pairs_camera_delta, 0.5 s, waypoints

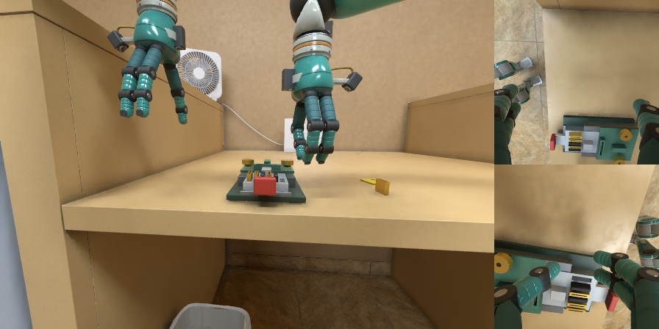R 103 -21 342, 0 99 14, 11 14 -98, 38, tips 0 -28 146, 12 27 146, -12 27 147. L -143 -88 342, 0 99 14, 12 -14 98, 126, tips 0 75 145, 12 -74 147, -12 -74 147. Head -18 8. Camera 962, 0 -99 -14

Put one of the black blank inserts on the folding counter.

R: position x=-46 y=+11 z=-6 rotation rx=+0.1 ry=+0.9 rz=+0.0 grip=+1 thumb thumb_x=+0 thumb_y=-1 thumb_z=+0 index index_x=+0 index_y=+0 index_z=+0 middle middle_x=+0 middle_y=-1 middle_z=+0 | L: position x=+0 y=+0 z=+0
